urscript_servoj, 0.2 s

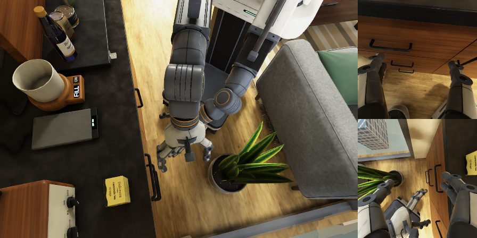R joints -26 92 248 7 -69 73, 723 188 893, 30 26 -92, 67 -74 0, 97, tips 0 -58 146, 12 57 147, -12 57 147. L joints 4 67 77 55 -41 10, 647 81 744, 58 -50 -65, -66 -75 -1, 126, tips 0 75 146, 12 -74 146, -12 -74 147. Torso joints 590. Camera 829 210 1416, -35 -18 -92, -54 84 4
servoj([-0.4537, 1.5990, 0.248, 0.1159, -1.2069, 1.2664]) # right
rq_move(58) # right
set_thumb([0.000, -0.058, 0.146]) # right
set_index([0.012, 0.057, 0.147]) # right
set_middle([-0.012, 0.057, 0.147]) # right
servoj([0.0696, 1.1649, 0.077, 0.9526, -0.7183, 0.1761]) # left
rq_move(0) # left
set_thumb([0.000, 0.075, 0.146]) # left
set_index([0.012, -0.074, 0.146]) # left
set_middle([-0.012, -0.074, 0.147]) # left
set_torso([0.590])

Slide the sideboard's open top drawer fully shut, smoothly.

halt
